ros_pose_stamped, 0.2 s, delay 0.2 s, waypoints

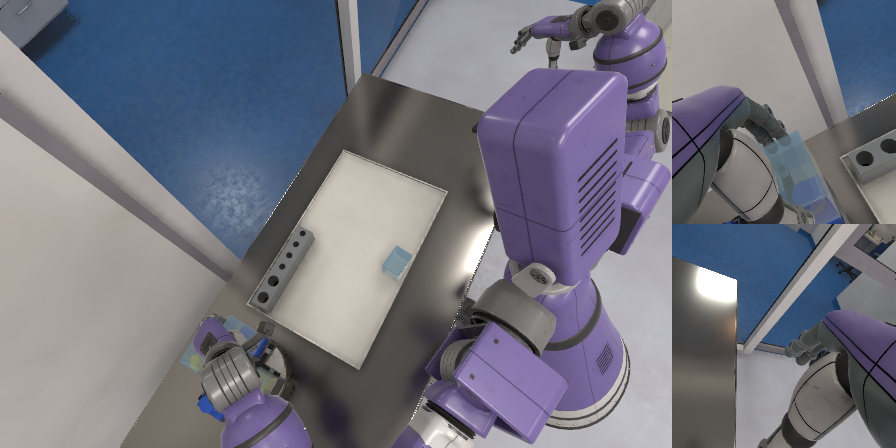R 323 -517 283, 0 0 -100, 96 -27 0, 96, tips 15 -12 123, 21 106 124, 4 106 125, -12 107 122. L 437 419 258, 3 -15 -99, -98 -19 0, 64, tips 15 -7 125, 24 -85 126, 7 -86 125, -10 -43 56. Base. Camera 150 318 1030, 34 -25 -91, -76 -64 -11
right_pose: {position: {x: 0.3231, y: -0.5169, z: 0.2826}, orientation: {x: 0.795, y: 0.606, z: 0.000, w: 0.002}}
right_gripper: {position: 0.0960}
right_thumb: {thumb_x: 0.0150, thumb_y: -0.0120, thumb_z: 0.1231}
right_index: {index_x: 0.0211, index_y: 0.1057, index_z: 0.1242}
right_middle: {middle_x: 0.0040, middle_y: 0.1062, middle_z: 0.1253}
right_ring: {ring_x: -0.0125, ring_y: 0.1067, ring_z: 0.1216}
left_pose: {position: {x: 0.4372, y: 0.4195, z: 0.2582}, orientation: {x: 0.769, y: -0.634, z: 0.057, w: 0.048}}
left_gripper: {position: 0.0641}
left_thumb: {thumb_x: 0.0153, thumb_y: -0.0066, thumb_z: 0.1246}
left_index: {index_x: 0.0236, index_y: -0.0855, index_z: 0.1255}
left_middle: {middle_x: 0.0067, middle_y: -0.0858, middle_z: 0.1251}
left_ring: {ring_x: -0.0099, ring_y: -0.0425, ring_z: 0.0556}
base: {forward: 0.0000, left: 0.0000, turn_left: 0.000}

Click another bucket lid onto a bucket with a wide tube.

right_pose: {position: {x: 0.3227, y: -0.5173, z: 0.2822}, orientation: {x: 0.794, y: 0.608, z: -0.002, w: 0.002}}
right_thumb: {thumb_x: 0.0149, thumb_y: -0.0119, thumb_z: 0.1231}
right_index: {index_x: 0.0211, index_y: 0.1056, index_z: 0.1243}
right_middle: {middle_x: 0.0039, middle_y: 0.1062, middle_z: 0.1253}
right_ring: {ring_x: -0.0126, ring_y: 0.1067, ring_z: 0.1216}
left_pose: {position: {x: 0.4406, y: 0.4244, z: 0.2562}, orientation: {x: 0.773, y: -0.631, z: 0.055, w: 0.043}}
left_gripper: {position: 0.0496}
left_thumb: {thumb_x: 0.0173, thumb_y: -0.0366, thumb_z: 0.1205}
left_index: {index_x: 0.0224, index_y: -0.0690, index_z: 0.1244}
left_middle: {middle_x: 0.0063, middle_y: -0.0703, middle_z: 0.1223}
left_ring: {ring_x: -0.0099, ring_y: -0.0426, ring_z: 0.0555}
base: {forward: -0.0002, left: 0.0000, turn_left: 0.000}
